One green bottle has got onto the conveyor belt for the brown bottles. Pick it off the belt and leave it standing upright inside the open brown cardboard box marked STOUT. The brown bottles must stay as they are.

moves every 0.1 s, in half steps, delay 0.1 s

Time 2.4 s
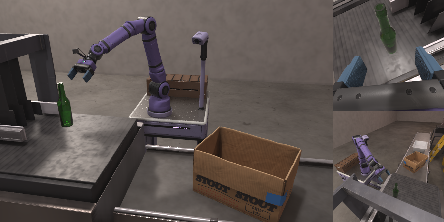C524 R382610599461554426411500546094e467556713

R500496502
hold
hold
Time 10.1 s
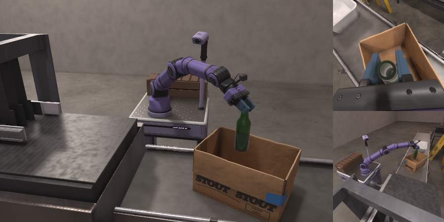C524 R589625512555554436425500434028e518609638

R513622478
R507614486
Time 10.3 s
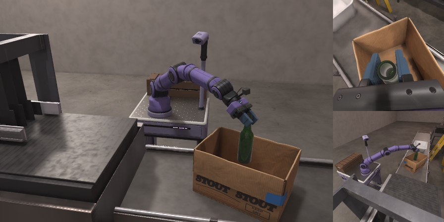C524 R591639509555554436425500434028e519614636

R502600491
R503586495
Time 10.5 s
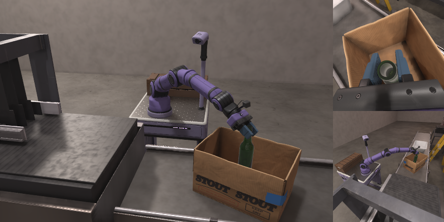C524 R591650508555554436425500434028e518618633

R502574500
R500558502
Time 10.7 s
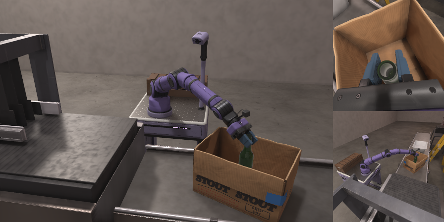C524 R592659507555554436425500434028e518621632

R499538502
R499526502
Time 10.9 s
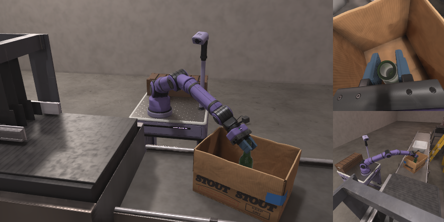C524 R592664507555554437425500434028e517622631

R497510503
hold
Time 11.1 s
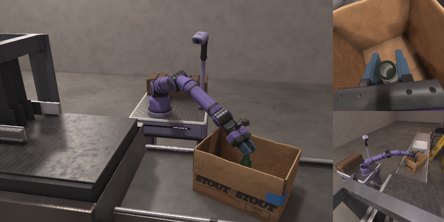C524 R592666507555554436425500434028e517623631

hold
hold
